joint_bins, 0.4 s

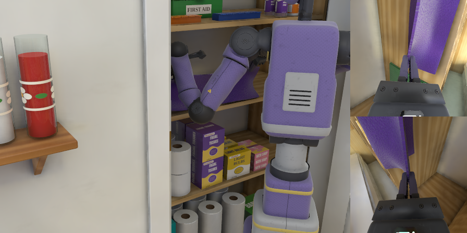R joints 64 -11 -58 85 25 -91 -61, 407 153 1010, 52 31 -79, 58 55 60, 3. L joints -18 23 75 135 61 -97 -84, 207 416 1001, 69 18 -70, -57 -46 -68, 3. Torso joints 382. Camera -1143 120 1357, 92 20 -34, 22 -98 0

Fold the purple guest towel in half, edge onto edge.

146 135 121 154 154 79 142 0 82 129 171 135 212 128 147 0 128
